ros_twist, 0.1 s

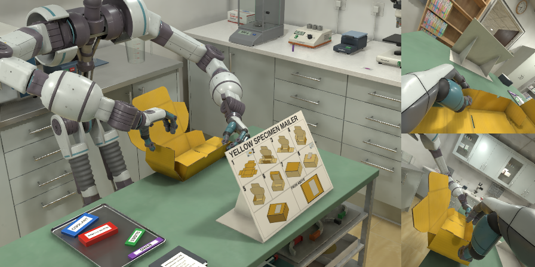R 610 -148 1058, -7 39 -92, -4 92 39, 76, tips 21 10 153, 30 107 155, 6 106 154. L 657 150 922, 9 -92 -39, -99 -11 3, 0, tips 22 -55 151, 29 -76 154, 5 -69 154. Base. Camera 1962 -1328 1905, -63 65 -42, 72 69 -2

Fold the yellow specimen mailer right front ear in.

right_twist: {linear: {x: 0.028, y: 0.052, z: 0.040}, angular: {x: -0.33, y: 0.06, z: 0.21}}
right_gripper: {position: 0.082}
right_thumb: {thumb_x: 0.000, thumb_y: -0.034, thumb_z: 0.000}
right_index: {index_x: 0.000, index_y: 0.035, index_z: 0.000}
right_middle: {middle_x: 0.000, middle_y: 0.034, middle_z: 0.000}
left_twist: {linear: {x: 0.013, y: 0.002, z: 0.001}, angular: {x: 0.00, y: 0.00, z: 0.00}}
left_gripper: {position: 0.001}
left_thumb: {thumb_x: 0.000, thumb_y: 0.000, thumb_z: 0.000}
left_index: {index_x: 0.000, index_y: 0.000, index_z: 0.000}
left_middle: {middle_x: 0.000, middle_y: 0.000, middle_z: 0.000}
cmd_vel: {linear: {x: 0.000, y: 0.000}, angular: {z: 0.00}}
